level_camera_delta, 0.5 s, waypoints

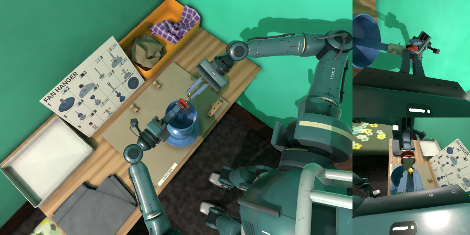R 55 690 308, -70 49 -52, -70 -34 62, 12. L 3 688 245, 68 1 73, 1 -100 0, 9. Base. Camera 1059, 0 95 30, 100 0 0

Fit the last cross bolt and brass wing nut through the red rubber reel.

R494500488500503500488 L501500502500500500491 B500500500
